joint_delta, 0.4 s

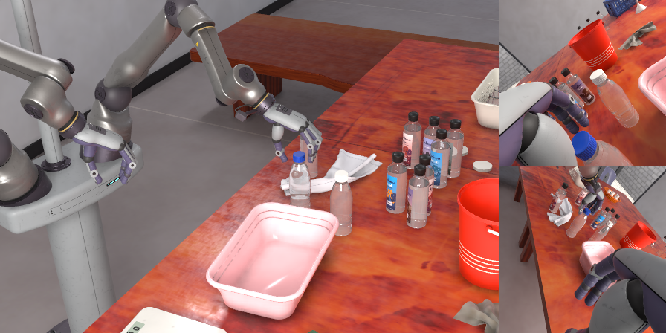R joints -16 15 100 6 44 -48, 469 -154 262, 0 -3 -100, 55 84 -2, 39, tips 16 23 137, 25 79 138, 6 80 138, -14 80 134. L joints 2 33 105 -106 30 108, 660 305 168, 16 7 -99, -91 -39 -17, 59, tips 17 -14 137, 26 -89 138, 6 -90 138, -15 -90 134. Camera 1712 -996 1096, -60 63 -49, 75 66 -6

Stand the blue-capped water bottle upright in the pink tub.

Rt500500500i500500500m500500500r500500500 L500500500501500500484t500492500i500509500m500509500r500509500
